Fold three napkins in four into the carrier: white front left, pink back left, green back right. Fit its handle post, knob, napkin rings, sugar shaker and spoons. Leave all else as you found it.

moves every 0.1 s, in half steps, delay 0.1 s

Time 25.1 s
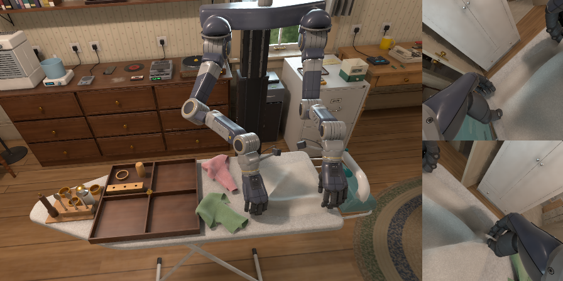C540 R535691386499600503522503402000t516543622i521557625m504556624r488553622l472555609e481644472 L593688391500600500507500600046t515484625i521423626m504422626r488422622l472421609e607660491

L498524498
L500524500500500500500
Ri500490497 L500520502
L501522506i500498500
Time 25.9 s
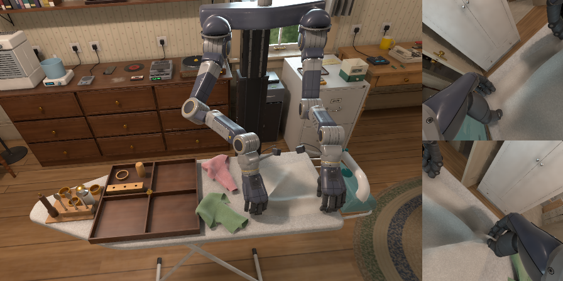C540 R535691386499600503522503402000t516542622i521557625m504556625r488552622l472554609e481644472 L592691390500600500507500600045t515484625i521424625m504424625r488422622l472421609e607659491

Lt501495499i500503500m500503500r500505500l500505500
Ri500490496 Lt500494500i500504500m500504500
Rt501515494 Lr500506500l500506500
Lt500499500i500504500m500504500r500505500l500505500
Li500505500m500504500
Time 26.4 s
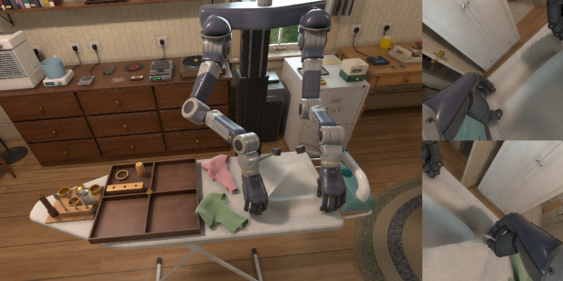C540 R535691386499600503522503402000t516542622i521557625m503556625r488552622l472554609e481644472 L592691390500600500507500600043t514484625i521426625m504427625r488428622l472426609e607659491

Lm500504500
L502522508m500504500
Lt501492499m500501499r500502500l500502500
Lt502477496i500510498m500504499
Lt503465491i500517496m500507498r500502500
L502518510504500499500t503466489i500520495m500509498r500502500l500502500
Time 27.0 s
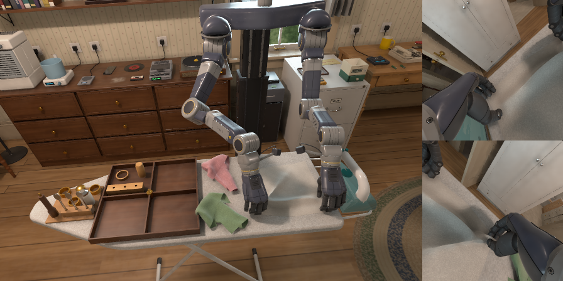C540 R535691386499600503522503402000t516542622i521557625m503556625r488552622l472554609e481644472 L592691390500600499506501600036t515480624i521427625m504430624r488432622l472430609e607660491

L502512512t502479492i500519495m500509498r500505500l500504500
Lt501494499i500511498r500507500l500506500
Lt500502503i499507500m500503501r500507500l501506500
Lt499506504i499505500r500506500l501506500
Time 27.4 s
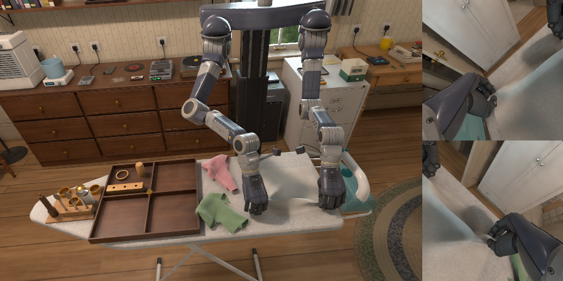C540 R535691386499600503522503402000t516542622i521557625m503556625r488552622l472554609e481644472 L592692390500600499506501600000t517453617i521439623m504441622r488437622l472434609e607660491

Lt499508504r500505500l500505500
Lt499508503i500503500m500501501r500504500l500505500
Lt499507502i500501500m500500501
Lt499513503i501492502m500491502r500492499l500491500
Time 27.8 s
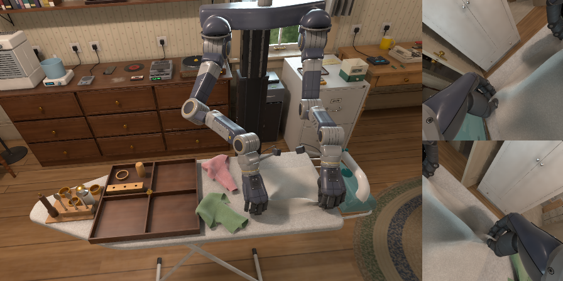C540 R535691386499600503522503402000t516542622i521557625m503556625r488552622l472554609e481644472 L592692390499600499506501600004t516460622i521441624m504442624r488443622l472441609e607660491

Lt499512502i500489501m500490501l500488500
Li500488501m500489501l500490500
Lt499507501i500489501m500492501r500494500l500495500
Lt500507501i500491501m499494501
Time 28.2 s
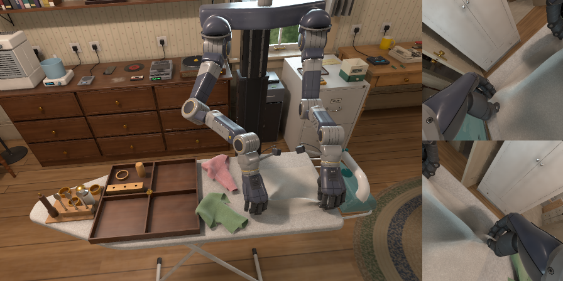C540 R535691386499600503522503402000t516542622i521557625m503556625r488552622l472554609e481644472 L592691391500600499506501600019t515469623i521436624m504435624r488436621l472432609e607660491

Lt500507502i501492502m499495502
Lt500507502
Lt500507502
L501514506502500500500
L501514506t500497500i500503500m500504500r500504500l500505500
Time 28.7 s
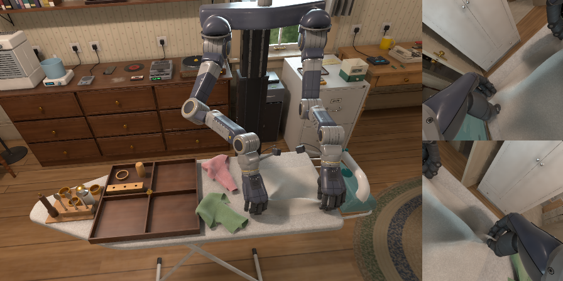C540 R535691386499600503522503402000t516542622i521557625m503556625r488552622l472554609e481644472 L592691390500600499506501600027t515473624i521430625m504431625r488432621l472430609e607660491

Lt500495500i500505500m500505500
L501512506m500505500r500504500l500506500
Lt500494500i500506500m500506500r500504500l501506500
Lt500494500i500507500m500505500r500504500l501506500
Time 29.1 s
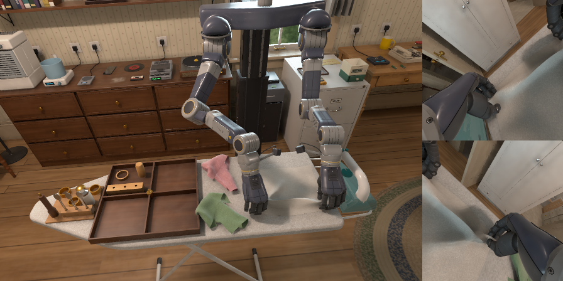C540 R535691386499600503522503402000t516542622i521557625m503556625r488552622l472554609e481644472 L592691390500600499506501600022t515471625i521431626m504435625r488437621l472436609e607660491

Lt500493500i500508500m500506500r500504500l500506500
Lt500493499i499502499m500506500r500504500l500505500
Lt500494500m500506500r500504500l500505500
Lt500494500m500506500r500504500l500506500
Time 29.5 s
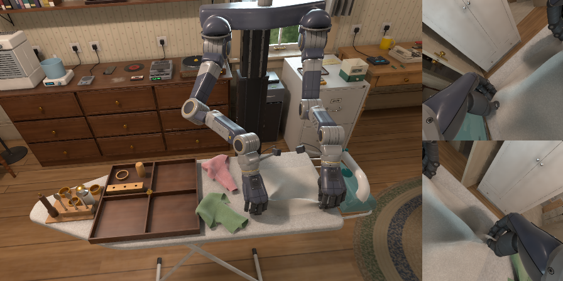C540 R535691386499600503522503402000t516542622i521557625m503556625r488552622l472554609e481644472 L592691390499600499506501600010t515463625i521434626m504442626r488442621l472443609e607660491

Lt500495500m500506500r500504500l500506500
Lt500493500m501506500r500504500l500506500
Lm501506499r500504500
Lt500493499m500501499r500505500
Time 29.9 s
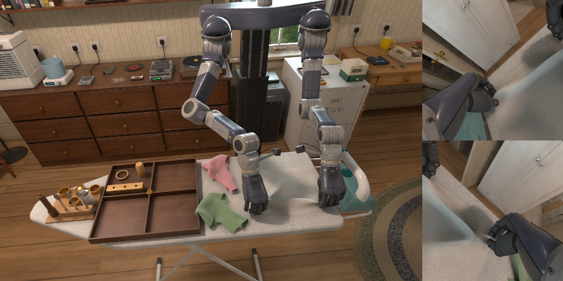C540 R535691386499600503522503402000t516542622i521557625m503556625r488552622l472554609e481644472 L592691390500600499507501600004t515460626i521434625m504448626r488446621l472450610e607660491

R500496502 L501510506t500488496i500507499m500506498r500503500l501497500
R501488506498500500500 L502502508t501480493i500511498m500508497
R502478510496500499500 L502488510t502475489i500513496m501510496
R502470518496500499500 L501472514500500500500t502476490i500510497m501511496r500501500l500500499
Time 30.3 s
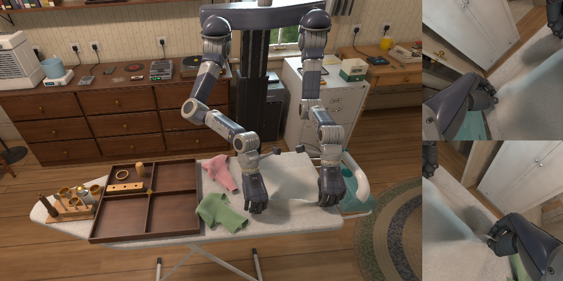C540 R535690386499600502522502402000t516542622i521557625m503556625r488552622l472554609e481644472 L592691391500600500507500600000t516455625i521440625m503448626r488450621l473448610e607660491

R499466525496500499500 L499462516498500500500l500501500
R499468527494500499500 L500464520496500501500
R500470529494500499500 L499468525494500501500i499511497r500501500
R500472529496500499500 L500470529494500501500m502508496l500501500
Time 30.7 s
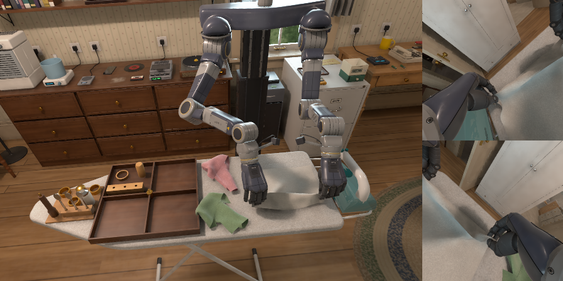C540 R535683391500600497522497402000t516542622i521557625m503556625r488552622l472554609e477646475 L592684394500600498506502600000t517452624i521439625m502451626r488451621l473449610e607661493

R500476531496500499500 L500472533494500499500i499512496
R498476533494500499500e485506517 L499474535494500499500t500479491
R499476537494500499500e483508520 L498476539494500501500
R498478539496500499500e488512521 L496478544494500501500
